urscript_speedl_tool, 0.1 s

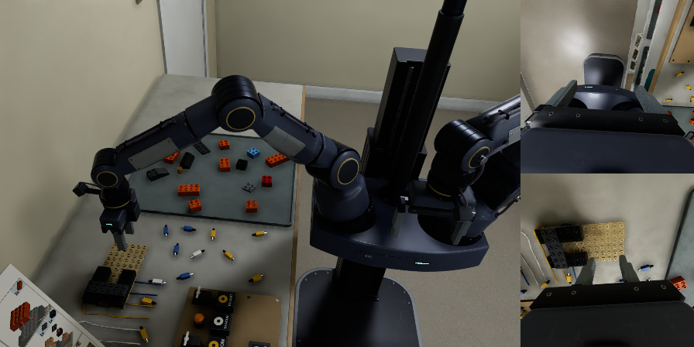R -305 825 728, 0 100 0, 10 0 99, 44. L 360 642 597, 0 100 0, -99 0 12, 110. Base. Camera 906, 2 64 77, 100 -4 0

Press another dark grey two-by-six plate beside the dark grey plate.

speedl(in_tool([-0.038, 0.222, -0.001, 0.01, 0.00, -0.24]), a=5) # right
rq_move(137) # right
speedl(in_tool([0.000, 0.000, 0.000, 0.00, 0.00, 0.00]), a=5) # left
rq_move(0) # left
set_base([0.000, 0.000, 0.00])
